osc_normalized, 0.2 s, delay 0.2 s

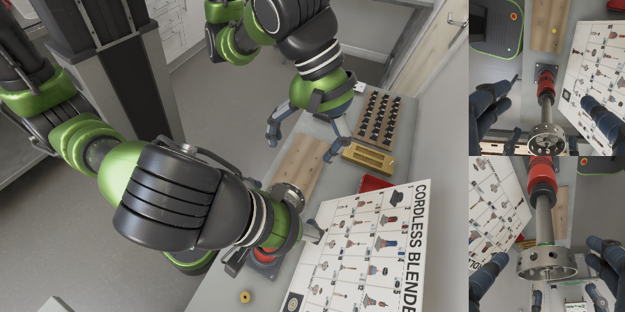R 475 -84 1073, -5 61 -79, -100 -8 0, 92, tips 0 -55 145, 12 54 147, -12 53 146. L 445 28 1107, 4 -9 -100, 98 20 2, 83, tips 0 50 146, 12 -50 147, -12 -50 147. Base. Camera 521 -265 1434, -38 47 -79, 78 63 0

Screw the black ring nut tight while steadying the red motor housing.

[-0.005, -0.011, -0.133, 0.188, -0.016, -0.094, -0.46, 0.000, 0.000, 0.000, 0.000, 0.000, 0.000, 0.000, 0.000, 0.000, -0.048, -0.072, -0.073, -0.109, -0.040, 0.192, 0.01, 0.000, 0.000, 0.000, 0.000, 0.004, 0.000, 0.000, 0.004, 0.000, 0.000, 0.000, 0.000]
